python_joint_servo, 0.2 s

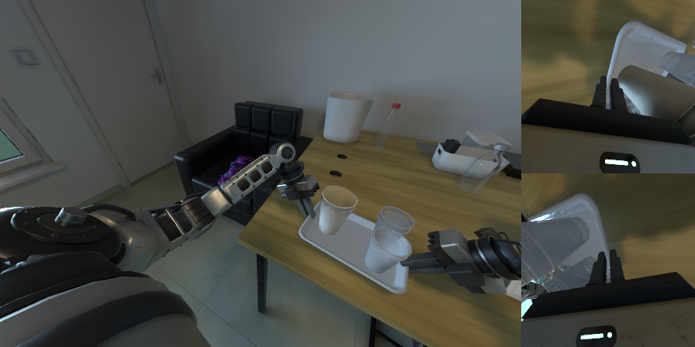R joints 56 35 -57 86 86 -77 -141, 495 -93 58, 0 55 -84, 0 -84 -55, 8. L joints 39 28 -24 85 71 -98 -151, 494 162 60, 0 -54 -84, 1 -84 54, 8. Torso joints 331. Base. Head 38 35. Camera 110 54 471, 65 50 -57, 62 -79 0
right.servo_j([0.971, 0.611, -0.994, 1.500, 1.509, -1.339, -2.455])
right.gripper.move(0.008)
left.servo_j([0.688, 0.493, -0.413, 1.490, 1.233, -1.715, -2.642])
left.gripper.move(0.008)
torso.move(0.331)
base.move(0.000, 0.000, 0.000)
head.move(0.663, 0.611)

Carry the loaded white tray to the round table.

right.servo_j([0.995, 0.615, -0.984, 1.514, 1.518, -1.365, -2.432])
right.gripper.move(0.006)
left.servo_j([0.716, 0.504, -0.416, 1.502, 1.255, -1.738, -2.616])
left.gripper.move(0.007)
